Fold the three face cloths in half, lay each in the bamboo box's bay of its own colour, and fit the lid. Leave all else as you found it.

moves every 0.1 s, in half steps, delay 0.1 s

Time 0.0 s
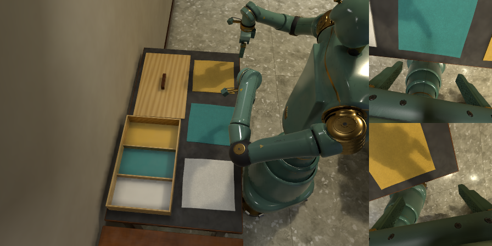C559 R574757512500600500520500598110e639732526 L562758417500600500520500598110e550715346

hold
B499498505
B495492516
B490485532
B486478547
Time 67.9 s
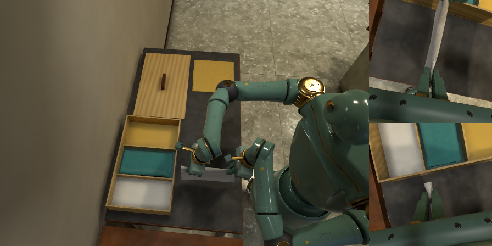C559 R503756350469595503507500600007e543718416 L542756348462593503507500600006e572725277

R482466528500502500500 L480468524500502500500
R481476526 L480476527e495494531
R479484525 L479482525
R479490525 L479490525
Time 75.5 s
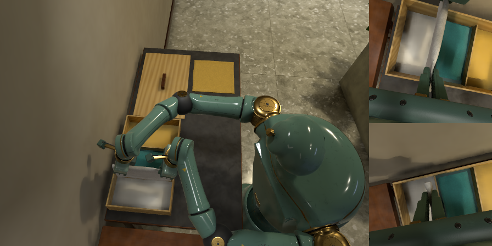C559 R437753348469595503509499600007e498719400 L477753344462593504509500600006e526725280

R492526502 L493524499
R495526503 L496526500
R498526501 L497526499
R500526500 L502526499
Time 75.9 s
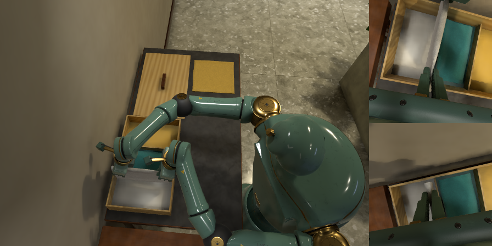C559 R436758348469595504509499600007e498722400 L475758344462592504509500600006e526729280

R499526498 L501526497
R500526496 L500526496
R501526493 L502526495
R500520491 L503522492
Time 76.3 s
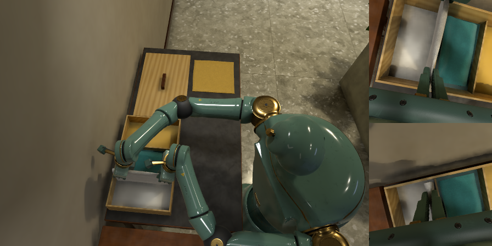C559 R435765347469595504509499600007e498726400 L475765344462592504509500600006e527733279

R499518489 L501518488
R499516483502500499500 L501516482502500499500
R500514476 L501514478
R499512474503500501500 L500512476504500498500
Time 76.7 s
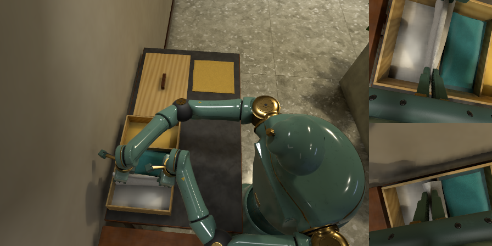C559 R435768344469595504509498600007e498727396 L475768341462592504509499600006e527736275

R501514478 L501514478
R500514480503500501500 L500514480502500499500
R500514480 L500514480
R501516479 L501516479503500501500
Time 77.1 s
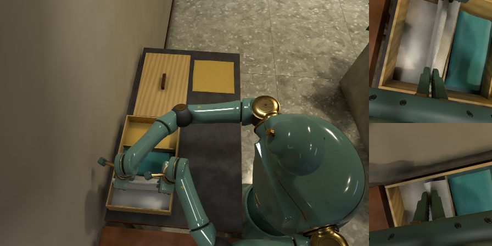C559 R435772339469595506509497600007e498728390 L475771336463593506509497600006e528739270

R500518480503500501500 L501518479
R500518480 L499518478502500499500
R500520480503500501500 L499518478504500498500
R500520480 L500520480
